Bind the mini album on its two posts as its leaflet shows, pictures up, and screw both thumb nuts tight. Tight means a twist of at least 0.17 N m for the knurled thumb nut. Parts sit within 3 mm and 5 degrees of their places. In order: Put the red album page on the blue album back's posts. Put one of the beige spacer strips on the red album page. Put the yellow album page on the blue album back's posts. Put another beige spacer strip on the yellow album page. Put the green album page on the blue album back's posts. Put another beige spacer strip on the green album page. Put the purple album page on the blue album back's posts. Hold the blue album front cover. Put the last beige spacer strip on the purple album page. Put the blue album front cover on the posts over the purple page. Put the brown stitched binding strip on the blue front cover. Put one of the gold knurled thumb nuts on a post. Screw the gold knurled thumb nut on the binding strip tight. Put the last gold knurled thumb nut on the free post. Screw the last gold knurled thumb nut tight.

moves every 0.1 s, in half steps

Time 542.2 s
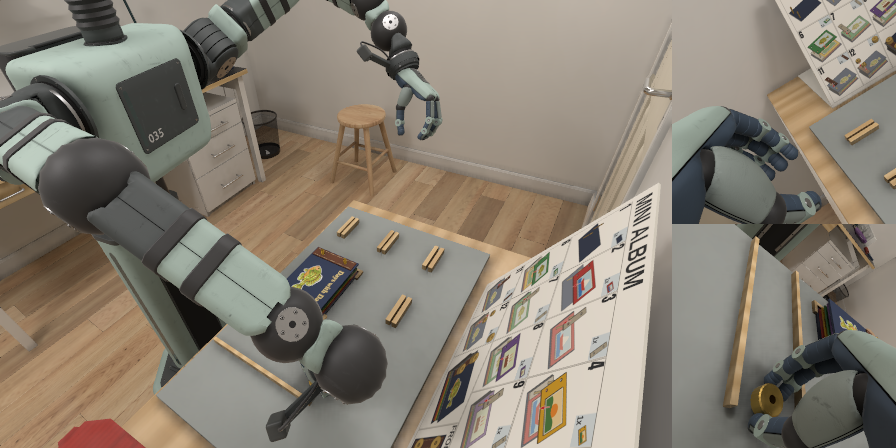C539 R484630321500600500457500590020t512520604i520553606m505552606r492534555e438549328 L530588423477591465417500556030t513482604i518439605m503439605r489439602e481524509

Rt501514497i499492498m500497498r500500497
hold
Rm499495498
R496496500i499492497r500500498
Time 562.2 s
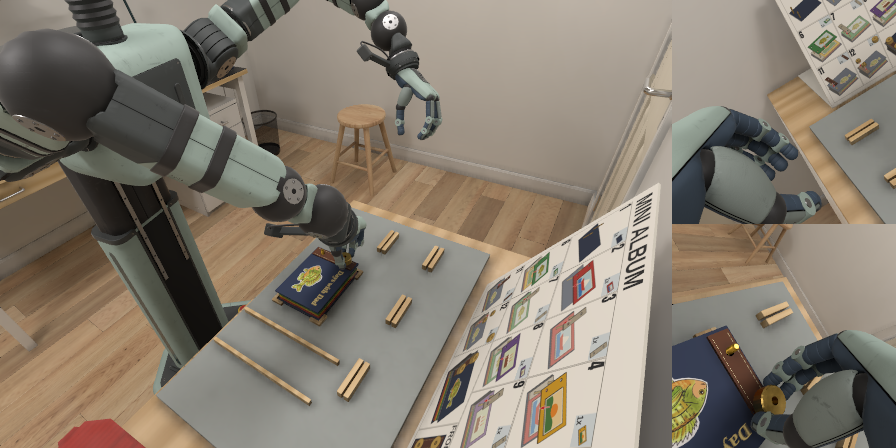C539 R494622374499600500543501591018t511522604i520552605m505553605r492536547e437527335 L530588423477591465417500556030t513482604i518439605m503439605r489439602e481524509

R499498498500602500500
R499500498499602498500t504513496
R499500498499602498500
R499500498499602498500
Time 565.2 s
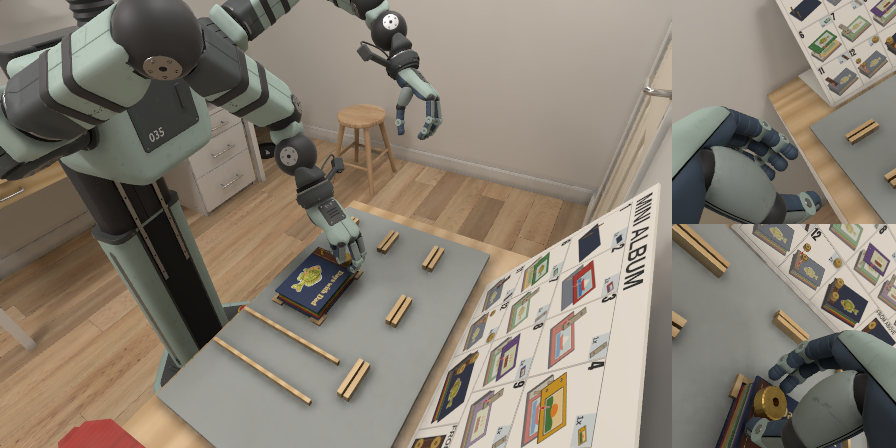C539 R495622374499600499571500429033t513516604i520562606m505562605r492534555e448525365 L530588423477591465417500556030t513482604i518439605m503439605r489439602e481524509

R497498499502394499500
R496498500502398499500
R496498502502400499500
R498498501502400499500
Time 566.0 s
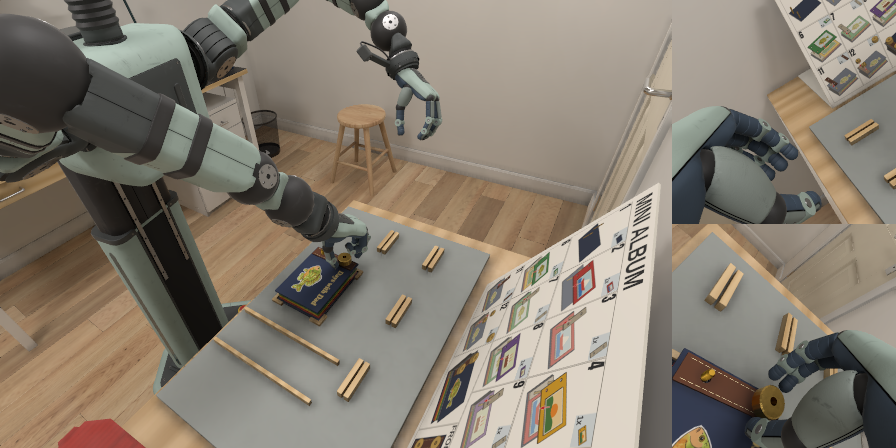C539 R495622374499600499572501569033t513516604i520562606m506562605r492534555e433524332 L530588423477591465417500556030t513482604i518439605m503439605r489439602e481524509

R497498499502382499500
R497500499503384501500
R496502500501386502500
R496500500500386500500
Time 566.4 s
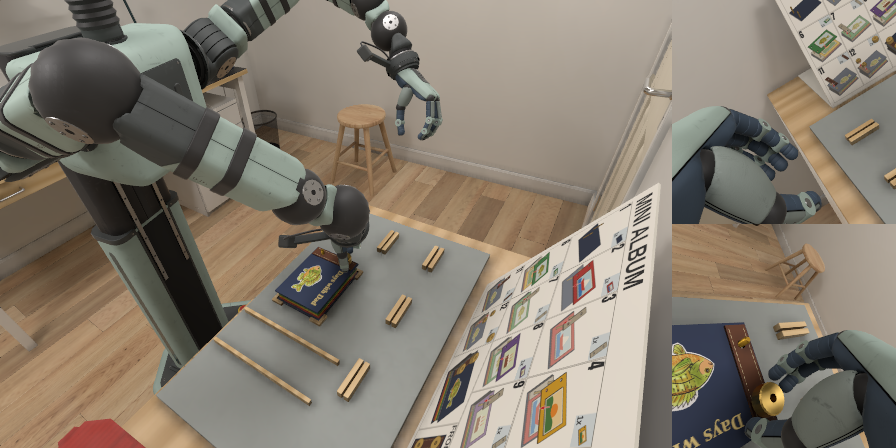C539 R495622374500600500497500600033t513516604i520562606m506562605r492534555e440530338 L530588423477591465417500556030t513482604i518439605m503439605r489439602e481524509

R493498499500384500500
R493498499500384500500
R495498498501386502500
R496498500501386502500
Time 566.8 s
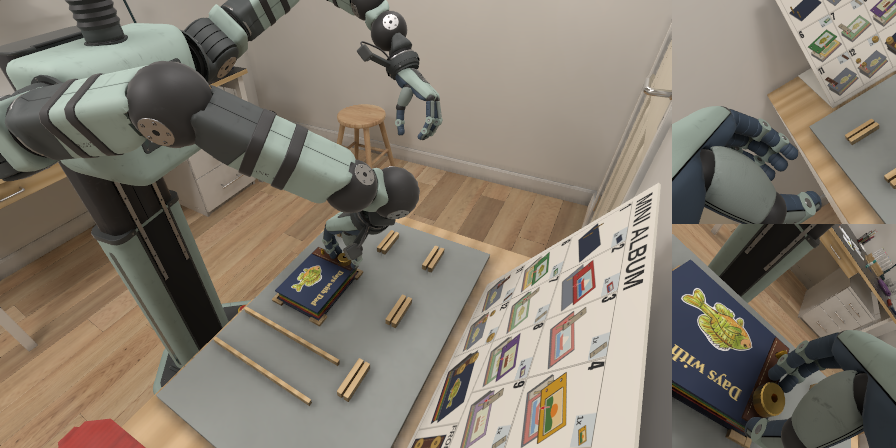C539 R495622374500600500423500563033t513516604i520562606m506562605r492534555e450540354 L530588423477591465417500556030t513482604i518439605m503439605r489439602e481524509

R496498500500406500500
R496498500498434501500i500498499
R495498498498462501500t500504500i500495499m500496500
R495500498500484500500t500505500i500494500m500495500
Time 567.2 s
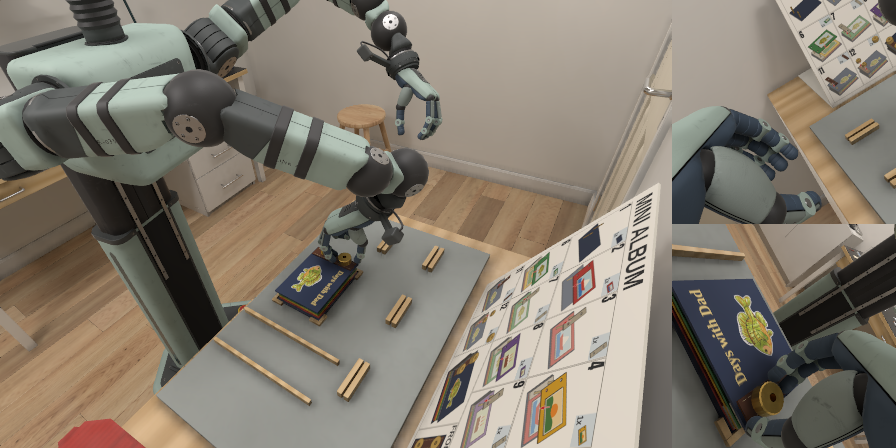C539 R494622374499600500403499525029t513518604i520559605m506560605r492534555e454546364 L530588423477591465417500556030t513482604i518439605m503439605r489439602e481524509

hold
Rt500504500i500496500m500495500
Rt500504500i500495500m500495500
Ri500495500m500495500
Rt500502500i499499500m500499500
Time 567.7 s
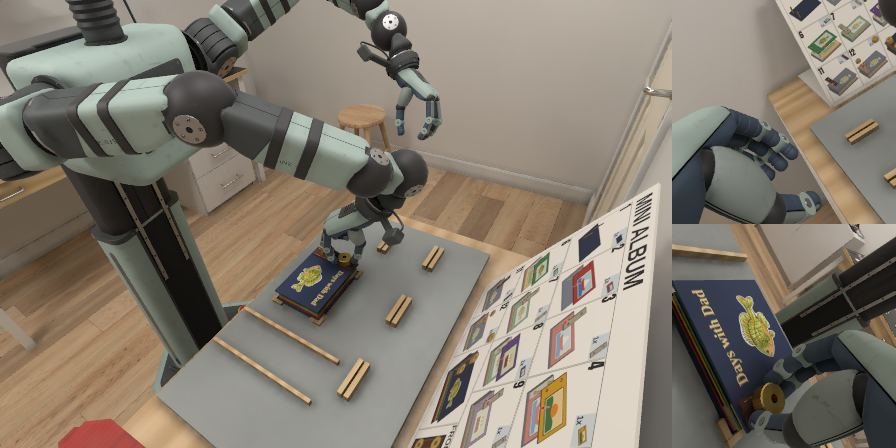C539 R494622374499600500403499525020t513522605i521554606m506554606r492534555e454546364 L530588423477591465417500556030t513482604i518439605m503439605r489439602e481524509

Rt500507498i499497498m499497498r500500499
Rt501513496i499494497m499495497r500500497
Rt501514496i499493498
Ri499493498m500494498
Rr500500498
Ri498492498r500500498
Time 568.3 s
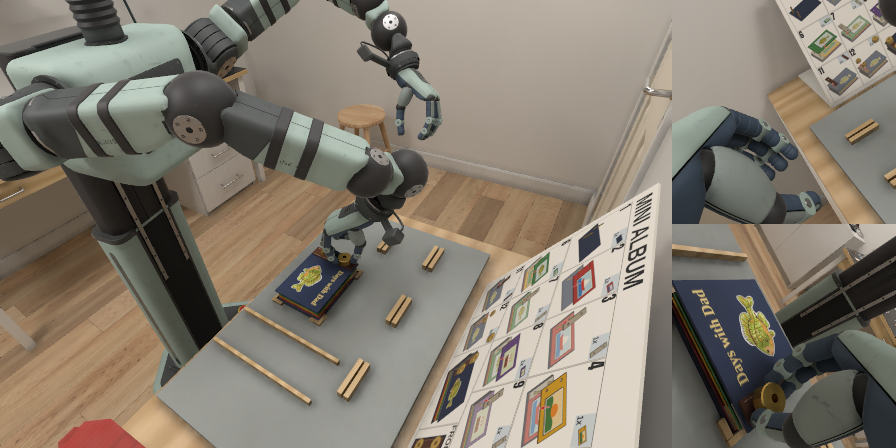C539 R494622374499600500403499525018t513524604i520554605m505554605r492534551e454546364 L530588423477591465417500556030t513482604i518439605m503439605r489439602e481524509

Rr500500498
hold
Rr500500498
hold
R495498498500506500500
R495496498500516500500r500501498
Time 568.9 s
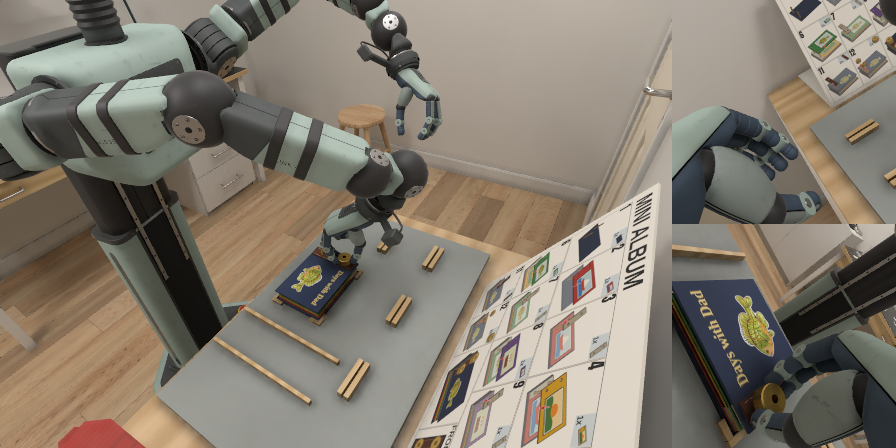C539 R494622374499600500404499528018t512523604i520554605m505554605r492534549e454546364 L530588423477591465417500556030t513482604i518439605m503439605r489439602e481524509

R495496498499536498500
R495498498499558498500
R495498498500578500500
R496498500500592500500i499493498r500501500
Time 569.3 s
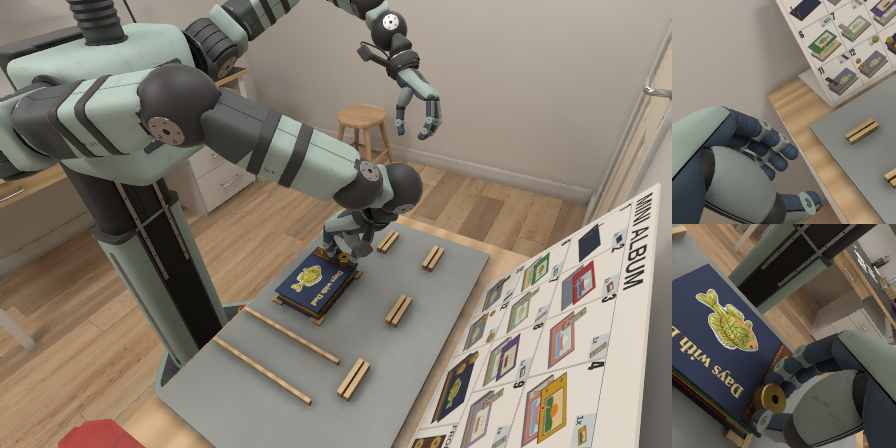C539 R494622374499600500427500568018t512523604i520554605m505554605r492535547e452542356 L530588423477591465417500556030t513482604i518439605m503439605r489439602e481524509

R496498500500598500500
R496498500502602499500e461458426
R496498500502604499500
R497498499499600498500
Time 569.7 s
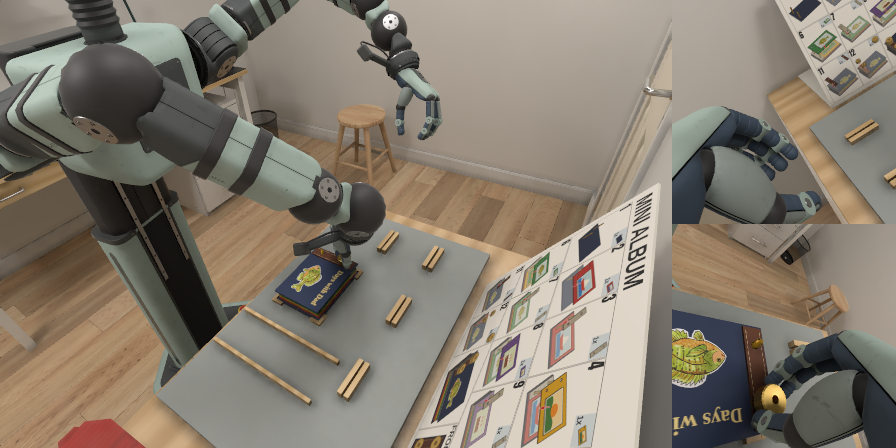C539 R494622374500600500492500600018t512523604i520554605m505554605r492536547e444532342 L530588423477591465417500556030t513482604i518439605m503439605r489439602e481524509

R497498499500602500500
R497498499500602500500e456476452
R497498499500602500500
R499498498499600498500
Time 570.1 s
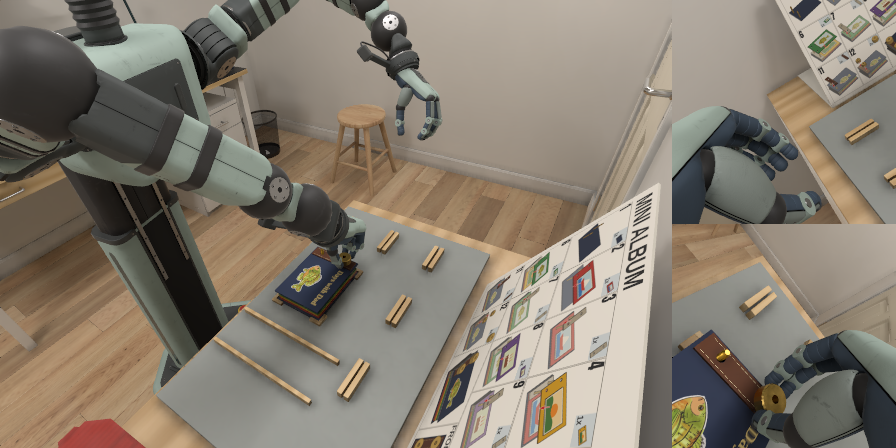C539 R494622374499600500562500579018t512523604i520554605m505554605r492536547e434526332 L530588423477591465417500556030t513482604i518439605m503439605r489439602e481524509

R499498498499602498500
R499498498500602500500
R499500498500600500500e519484538
R499500498497600499500
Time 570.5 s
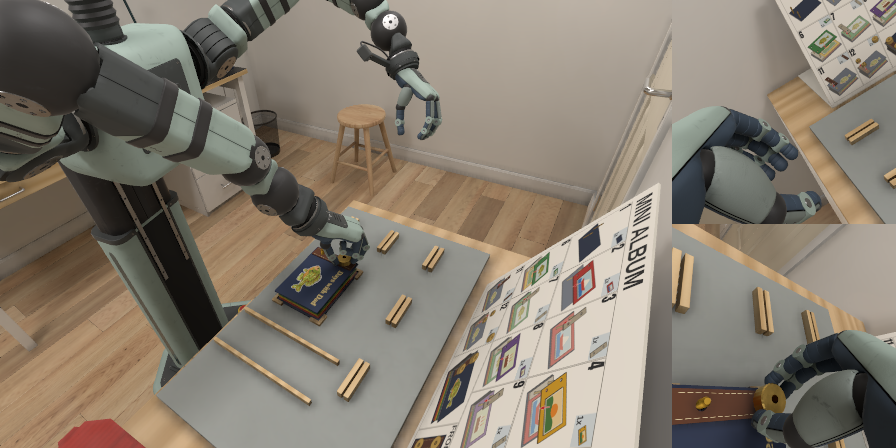C539 R494622374499600500599501516018t512523604i520554605m505554605r492536547e434521336 L530588423477591465417500556030t513482604i518439605m503439605r489439602e481524509

R497498499497596499500
R496500497500598500500
R498500496500600500500t503513497r500501499
R498500496500602500500
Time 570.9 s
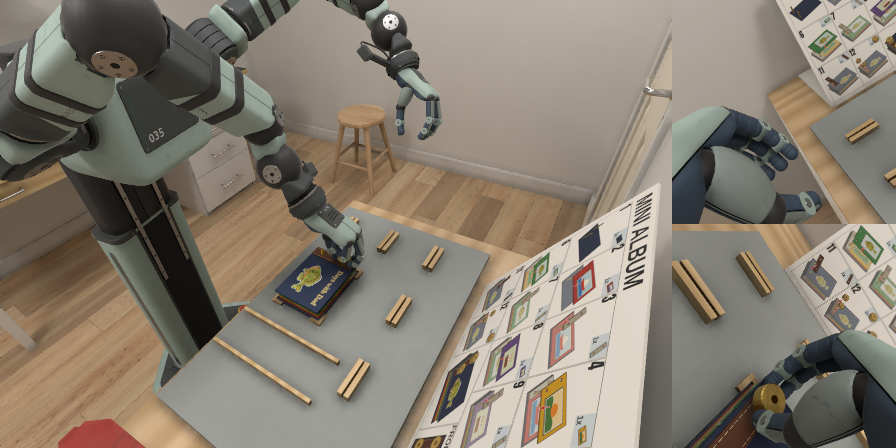C539 R494622374499600500586501448018t512523604i520554605m505554605r492536547e443520354 L530588423477591465417500556030t513482604i518439605m503439605r489439602e481524509

R496498497499598498500e536536583
R496498495499588498500
R498500496500572500500
R498500496498550501500
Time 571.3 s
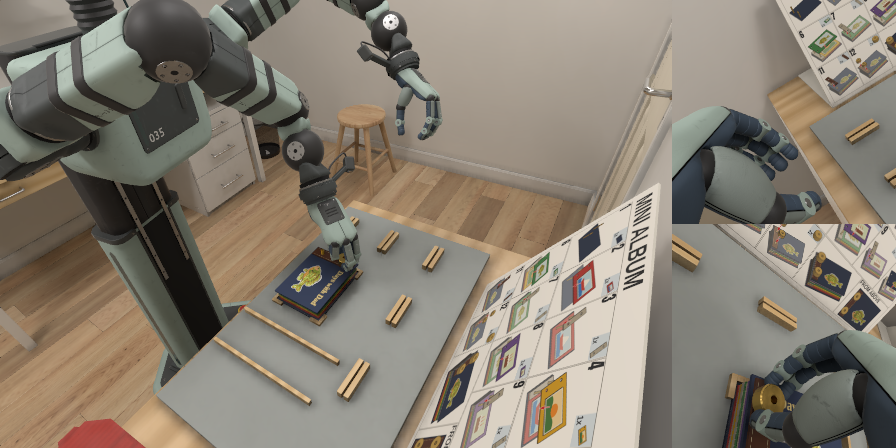C539 R494622374500600500543500410018t513523605i520553605m505553605r492537546e449527368 L530588423477591465417500556030t513482604i518439605m503439605r489439602e481524509

R496500497498528501500t501508498i499496499m500497499
Rt500501500i500499500m500499500
Rt500499500i500501500m500501500
Ri500501500
Rt501500500i500502500m500502500
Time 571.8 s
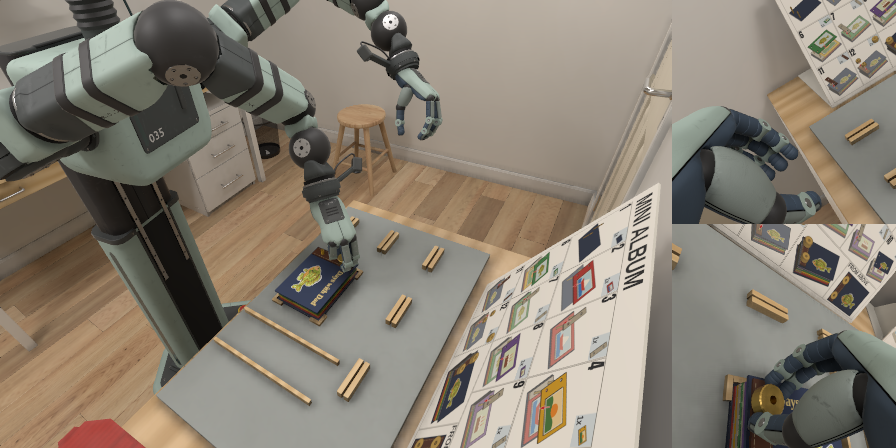C539 R494622373499600500536500407022t513520605i520555605m505555605r492537546e450529371 L530588423477591465417500556030t513482604i518439605m503439605r489439602e481524509

Rt501500500i500502500m500502500
Rt500496500i500505500m500505500
Rt500494499i500506500m500507500r500499504
Ri500505500r500497505
Rt500499500r500498506
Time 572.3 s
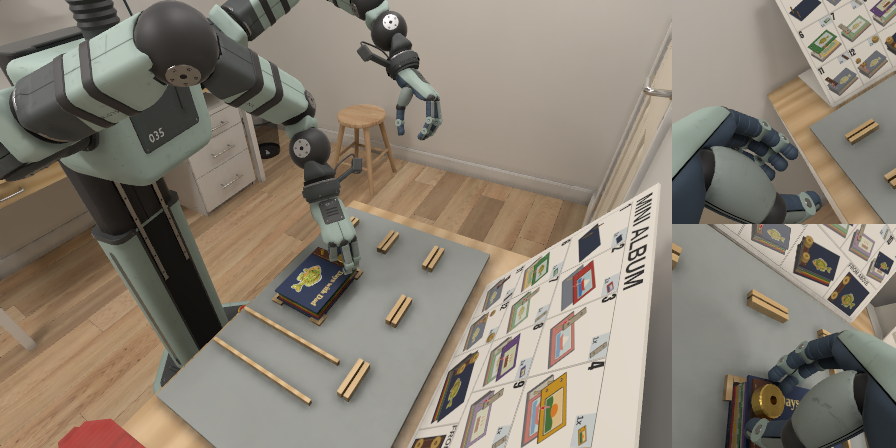C539 R494622373499600500536500407034t513515604i520561605m505562605r492534550e450529371 L530588423477591465417500556030t513482604i518439605m503439605r489439602e481524509

Rr500499505
Rr500500504
R497498499502492499500
R499498498502474499500
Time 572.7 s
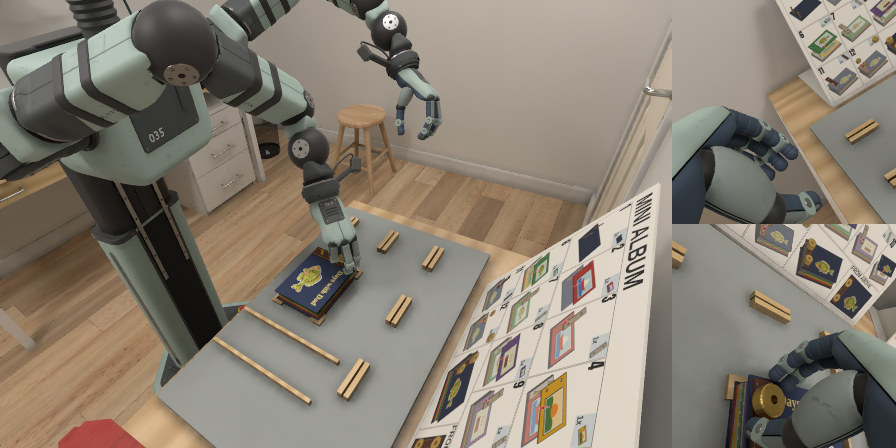C539 R494622373500600500540500408033t513516605i520562605m505562605r492534555e450529370 L530588423477591465417500556030t513482604i518439605m503439605r489439602e481524509

R499498498500448500500
R497500499500418500500
R497500499500400500500
R497498499502398499500e465476401
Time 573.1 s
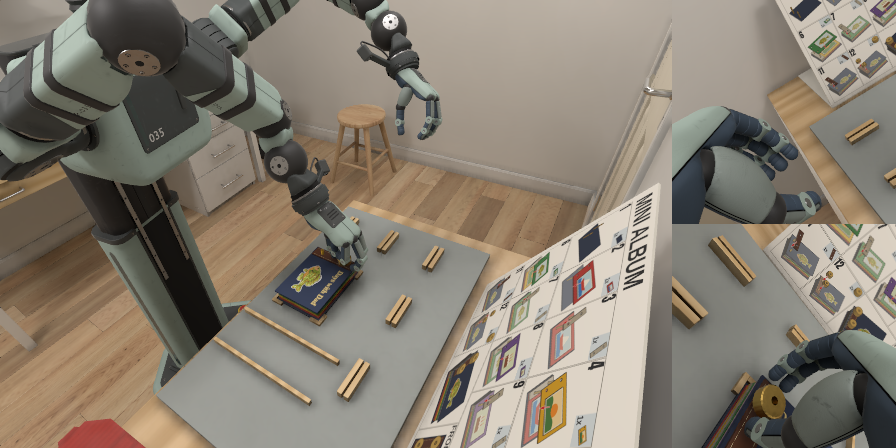C539 R494622373499600499585501448033t513516605i520562605m505562605r492534555e446522360 L530588423477591465417500556030t513482604i518439605m503439605r489439602e481524509

R496498500502400499500
R497498499502402499500
R498498501502402499500
R498500501502396499500
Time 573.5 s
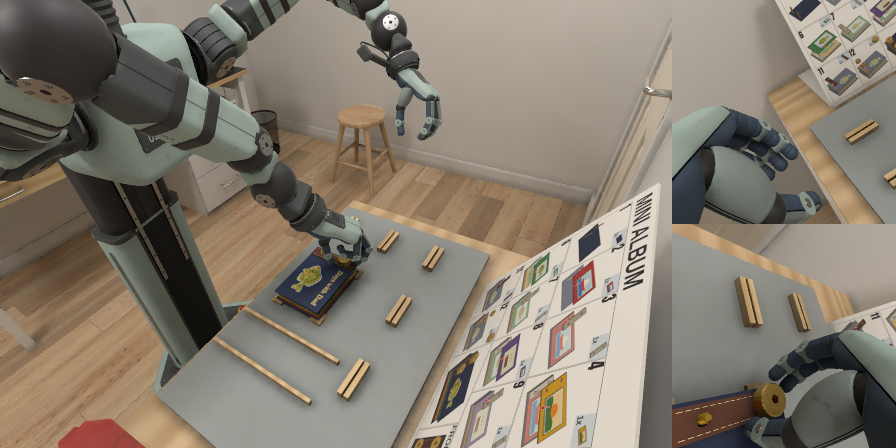C539 R494622374499600500599501516033t513516605i520562605m505562605r492534555e437520340 L530588423477591465417500556030t513482604i518439605m503439605r489439602e481524509

R498500501502388499500
R499498498502384499500
R497498499502382499500e507532488
R497500499502384499500
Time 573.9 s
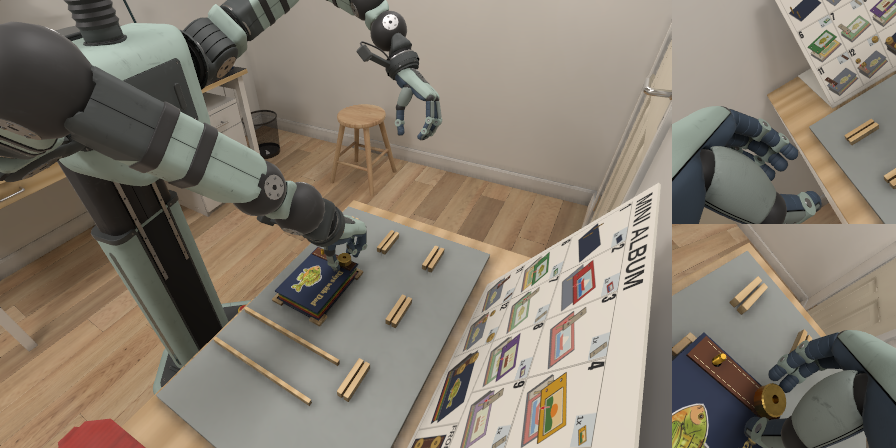C539 R494623374500600500555500584033t513516605i520562605m505562605r492534555e434525332 L530588423477591465417500556030t513482604i518439605m503439605r489439602e481524509

R497500499501384502500
R497498499500382500500
R496498500500384500500
R494498501501384502500
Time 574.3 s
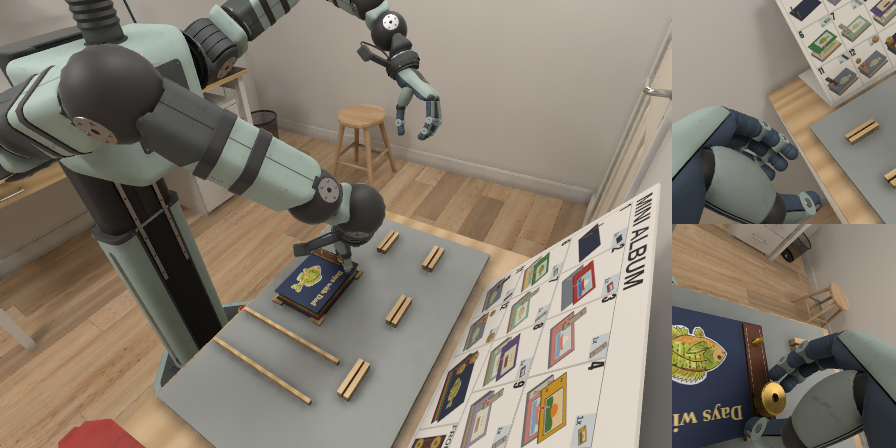C539 R494622374500600500473500596033t513516605i520562605m505562605r492534555e443532342 L530588423477591465417500556030t513482604i518439605m503439605r489439602e481524509

R493498499501388502500
R493500499500386500500
R495500498500388500500
R496498500498408501500
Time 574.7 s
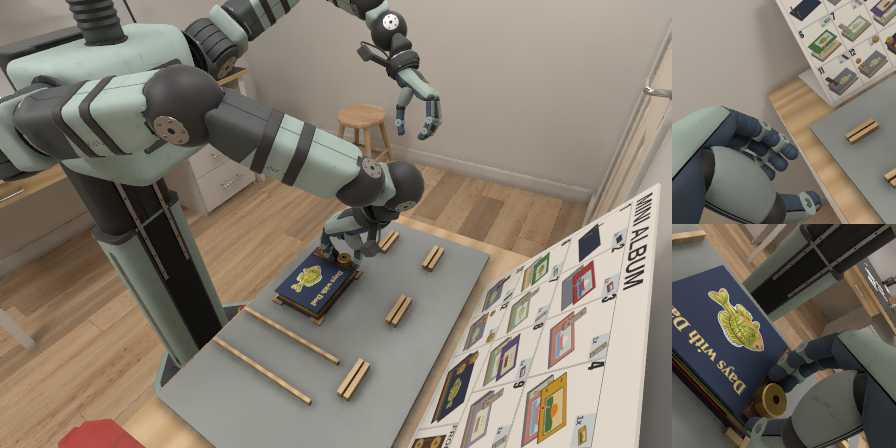C539 R494622374500600500411500546033t513516605i520562605m505562605r492534555e452542358 L530588423477591465417500556030t513482604i518439605m503439605r489439602e481524509

R496498500498436501500t500501500i500499500
R495498498500464500500t500505500i500496500m500496500
R494498496500486500500i500495500
Rt500505500i500495500m500495500
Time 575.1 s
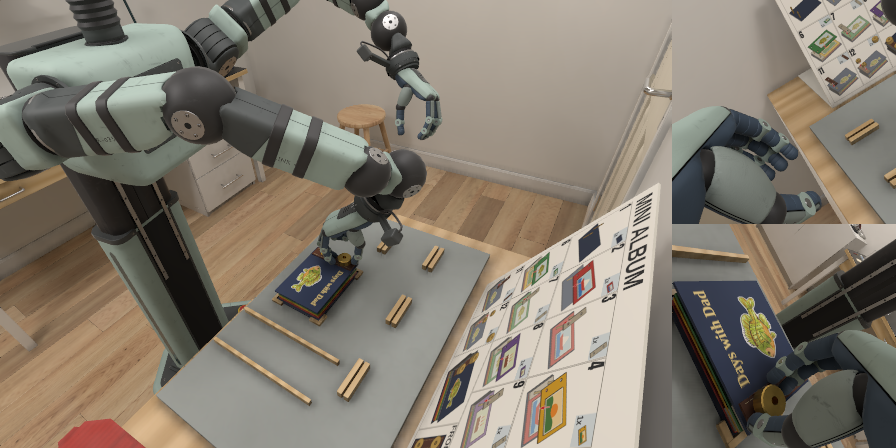C539 R494622374500600500403500524025t513520605i520558605m505559605r492534555e454545365 L530588423477591465417500556030t513482604i518439605m503439605r489439602e481524509

Rt500505500i500495500m500495500
Rt500500499i500495500m500495500
Rt500499500i500495500m500495500
Rt500502500i500499500m500499500
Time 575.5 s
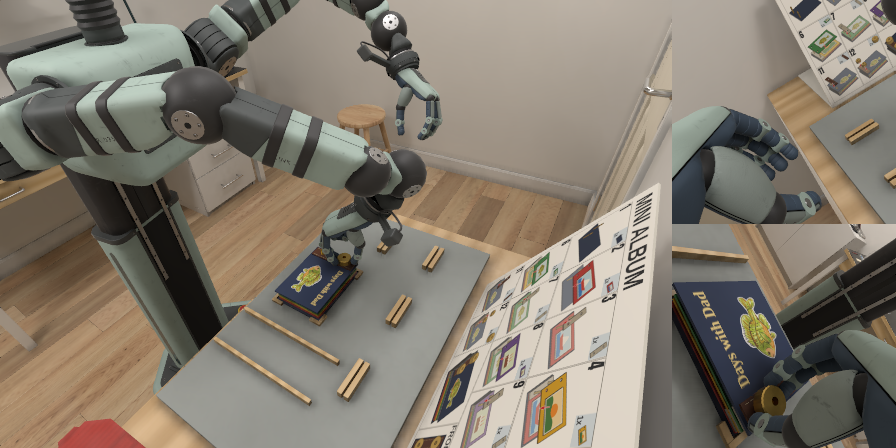C539 R494622374500600500403500525021t513520605i520553606m505554605r492534555e454545365 L530588423477591465417500556030t513482604i518439605m503439605r489439602e481524509

Rt501510498i499498499m500499499r500500499
Rt501516496i499496498m500497498r500500497
R496500500t501517496i499494498m500494498
Rt501515496m500494498
Ri499493498m500493498r500500498
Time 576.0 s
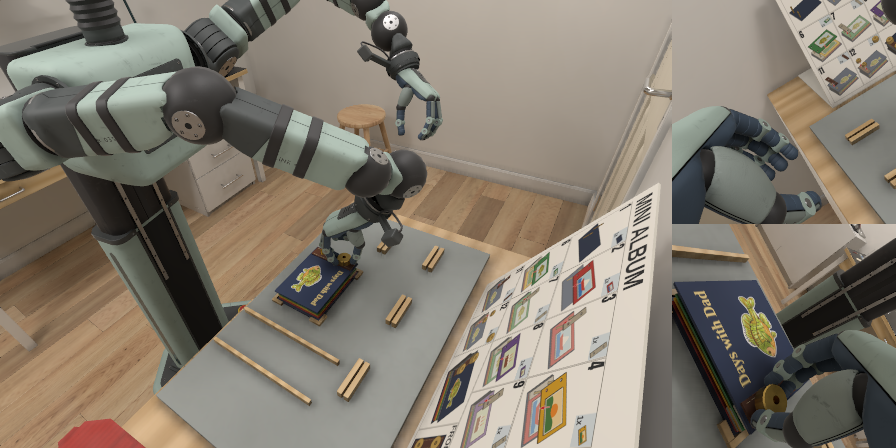C539 R494622374500600500403500525018t512523604i520553605m506554605r492534552e454545365 L530588423477591465417500556030t513482604i518439605m503439605r489439602e481524509

Rt502514496r500500498
Rr500500498
hold
Rr500500498
hold
R496498500500506500500
R494498501500516500500r500501498
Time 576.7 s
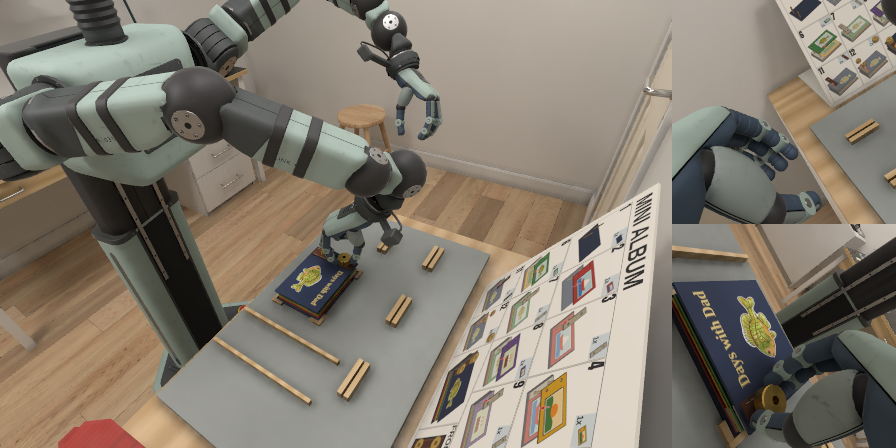C539 R494622374500600500403500526018t512523605i520553605m506554605r492534549e454545364 L530588423477591465417500556030t513482604i518439605m503439605r489439602e481524509

R494498501500536500500
R496496500500556500500
R496498500500574500500
R496498500502586499500t502515495m499494497r499501500
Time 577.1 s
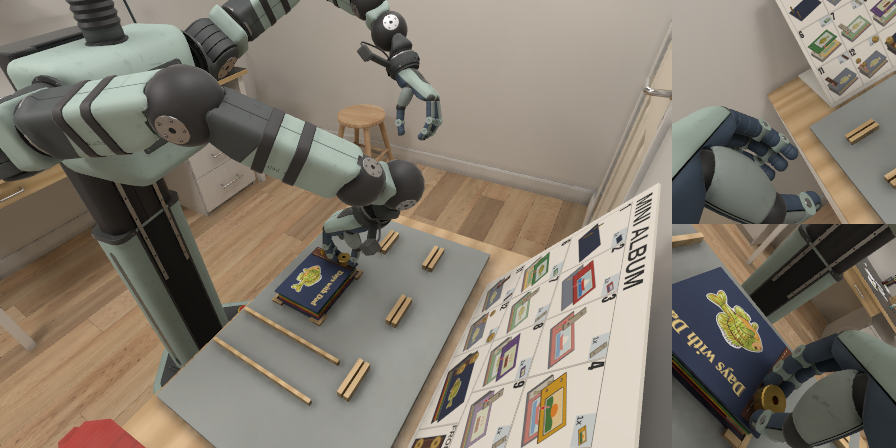C539 R494622374499600499420500560018t512523605i520553605m506554605r492535547e452542357 L530588423477591465417500556030t513482604i518439605m503439605r489439602e481524509

R496498500502592499500
R497498499500594500500
R498498501500594500500e461464434
R498498501499592498500
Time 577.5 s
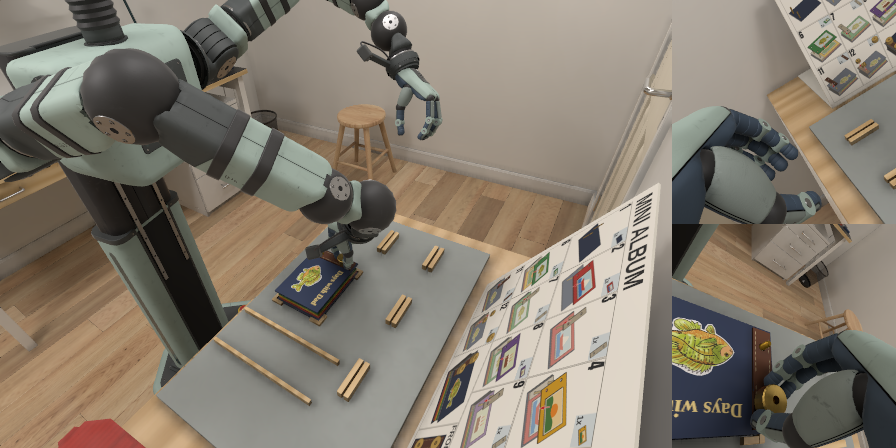C539 R494622374499600500476500597018t512523604i520553605m505554605r491536547e444533343 L530588423477591465417500556030t513482604i518439605m503439605r489439602e481524509

R497498499499592498500
R499498498500594500500
R499498498500594500500
R499498498499592498500e469484468
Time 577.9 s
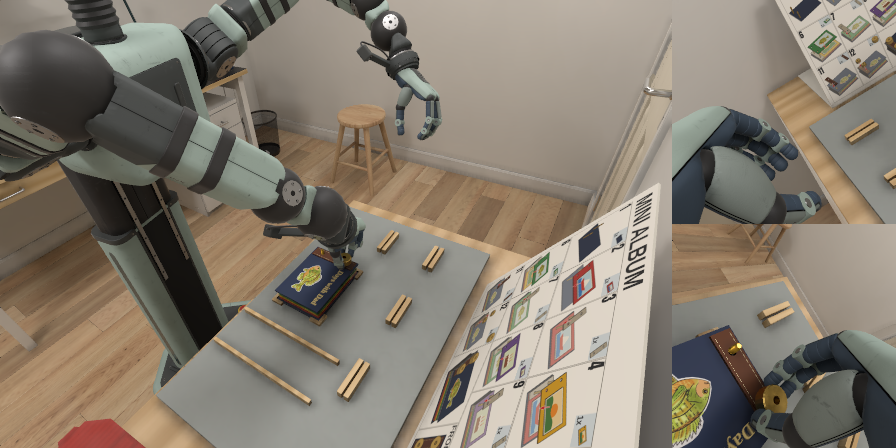C539 R494622374499600500542501591017t512523604i520553605m505554605r491536547e436527334 L530588423477591465417500556030t513482604i518439605m503439605r489439602e481524509

R499498498499594498500
R499498498499592498500
R499498498499592498500t502513497
R499498498500594500500t502509498i499496499m500494498
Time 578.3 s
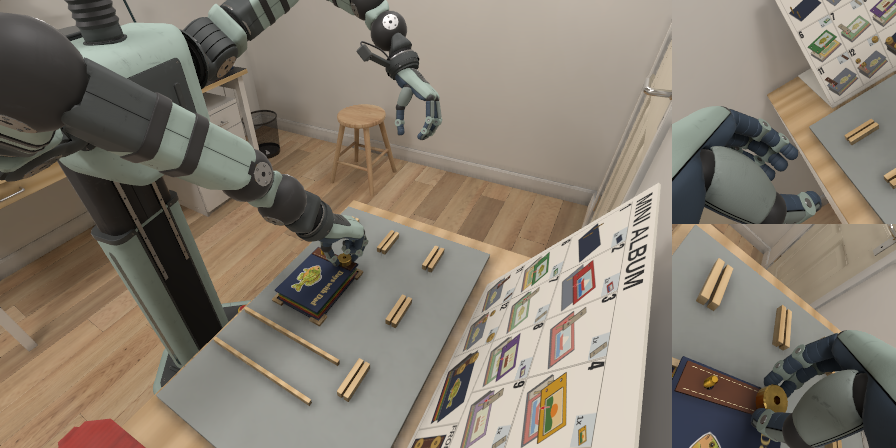C539 R494622374499600500590501543017t513524604i520553605m505555605r491536547e433523333 L530588423477591465417500556030t513482604i518439605m503439605r489439602e481524509

R499498498500594500500
R498498496499596498500
R498498496499596498500
R498498496500594500500
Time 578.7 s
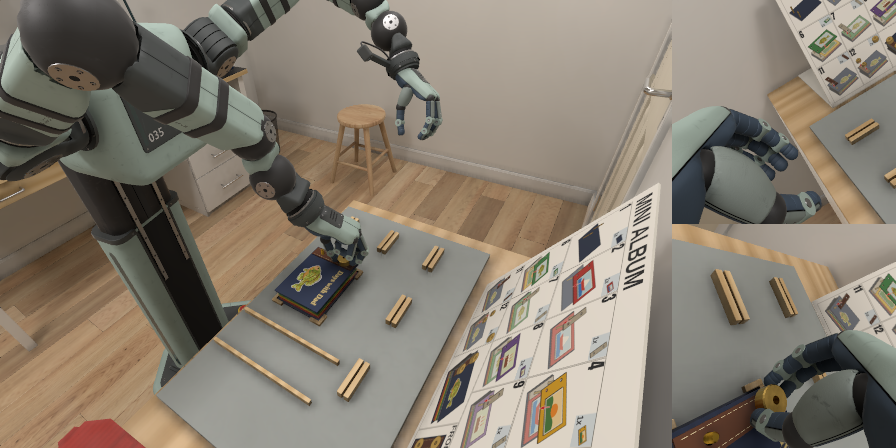C539 R494622374500600500597500477018t513523604i520553605m505555605r491536547e440520348 L530588423477591465417500556030t513482604i518439605m503439605r489439602e481524509

R497498495500588500500
R496498495498580501500e530526570
R496498495497560499500
R496498495499538498500m500495498
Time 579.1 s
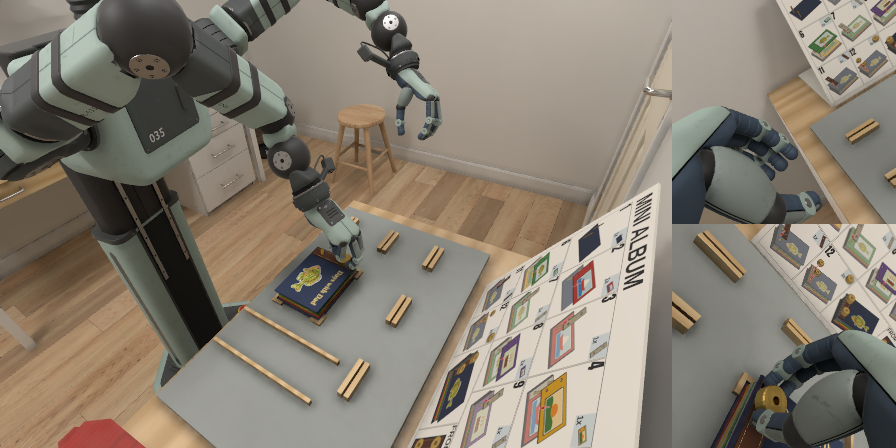C539 R494622374500600500570500429018t513523604i520553605m505555605r491536547e447524363 L530588423477591465417500556030t513482604i518439605m503439605r489439602e481524509

R495498494500520500500t501504499i499498499m500498499
Rt501500500i500501500m499500500
Rt500499500m500501500
hold
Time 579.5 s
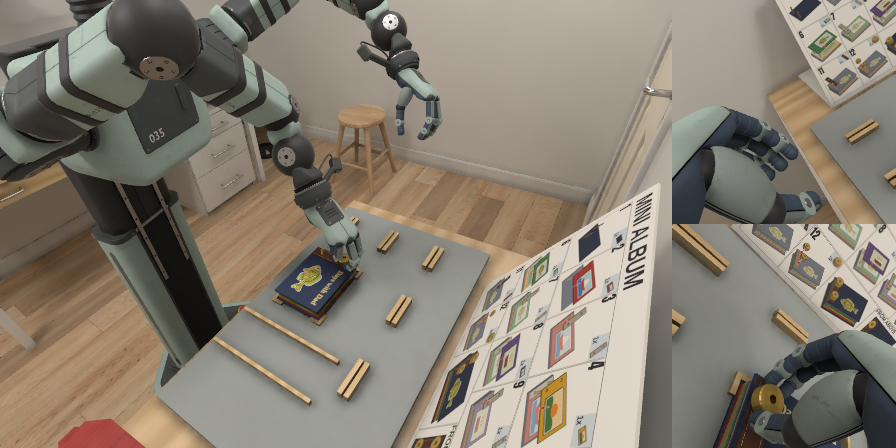C539 R494622373500600500564500423021t513521605i521555605m505555605r491536547e448525364 L530588423477591465417500556030t513482604i518439605m503439605r489439602e481524509

Rt499500500i500501500m500502500
Rt500499500i500502500m500503500
Rt500495500i500507500m500506500r500499501
Rt500494500r500499504
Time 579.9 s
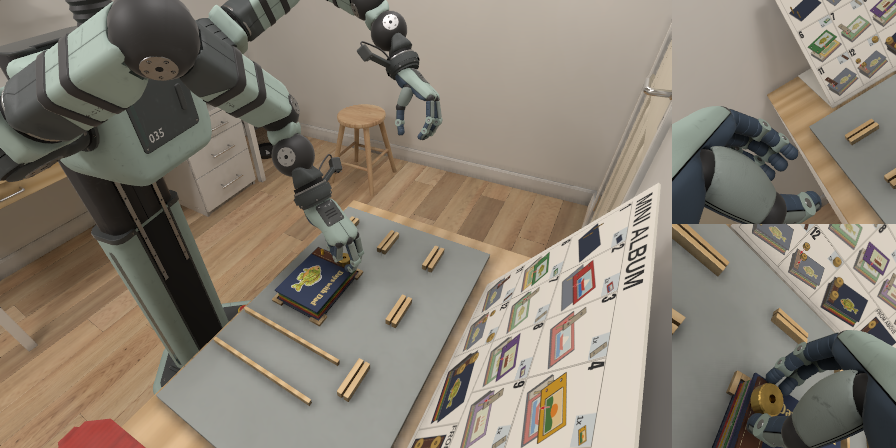C539 R494622373500600500564500423029t513518605i521559605m505560605r491535548e448525364 L530588423477591465417500556030t513482604i518439605m503439605r489439602e481524509

Rt500497500
Ri499502500r501499505
Rr501499504
Rr500499504
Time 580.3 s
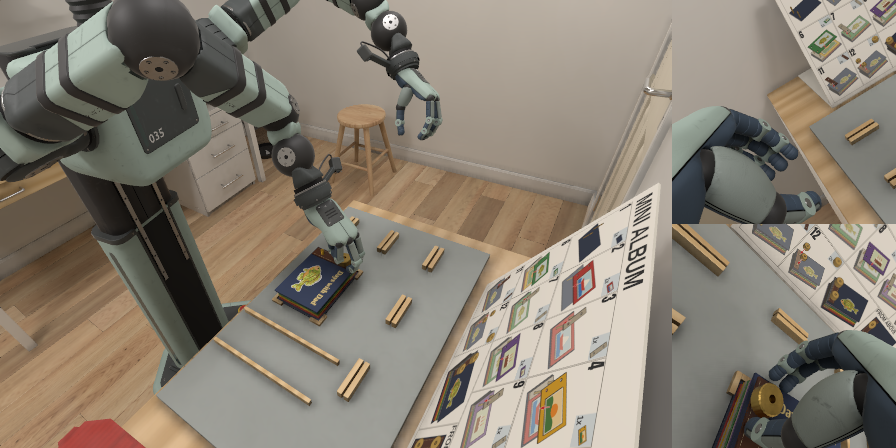C539 R494622373500600500564500423033t513516605i520562605m505562605r492534554e448525364 L530588423477591465417500556030t513482604i518439605m503439605r489439602e481524509

R498500501500488500500r500500502
R499500503500472500500
R498500501500444500500
R497498499500416500500
